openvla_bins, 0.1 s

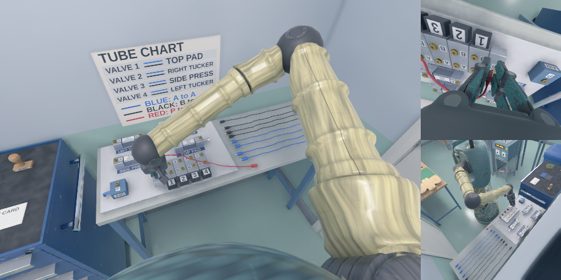R -200 119 779, -10 39 91, -95 24 -21, 14. Base. Head -18 47. Camera 763, 0 -68 -73

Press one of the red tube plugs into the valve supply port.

125 124 131 129 127 127 0 128 128 128 128 128
